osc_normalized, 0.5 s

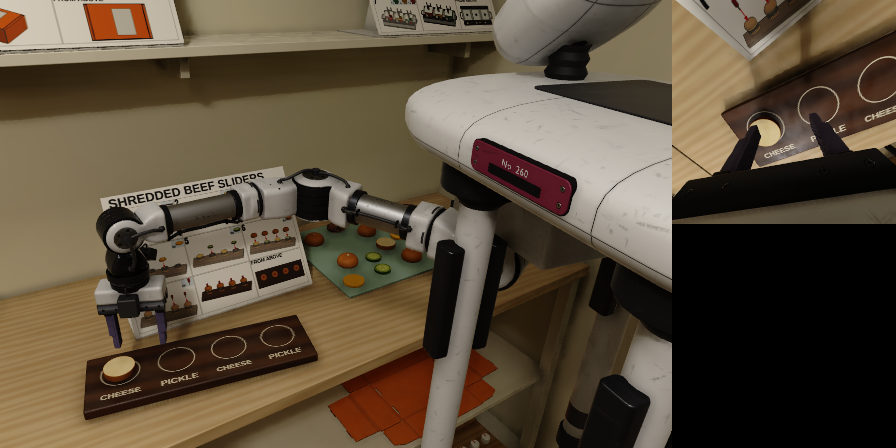R 459 591 76, 0 1 -100, -18 -98 0, 69. Base. Camera -354 518 673, 84 -32 -43, -35 -94 2

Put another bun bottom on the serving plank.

[0.251, -0.697, 0.033, 0.001, -0.006, 0.062, -0.25, 0.000, 0.000, 0.000]
